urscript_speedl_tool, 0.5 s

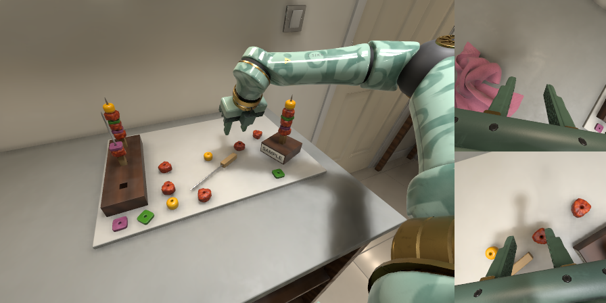R 24 310 498, -16 91 39, 93 1 36, 44. L -548 152 97, -28 90 33, 74 -1 67, 44. Base. Head -37 39. Camera 403, 0 62 78, 100 0 0

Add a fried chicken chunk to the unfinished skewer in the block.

speedl(in_tool([-0.011, 0.037, 0.031, 0.00, 0.00, 0.00]), a=5) # right
rq_move(152) # right
speedl(in_tool([0.000, 0.000, 0.000, 0.00, 0.00, 0.00]), a=5) # left
rq_move(154) # left
set_base([0.000, 0.000, 0.000])
set_head([0.00, 0.00])
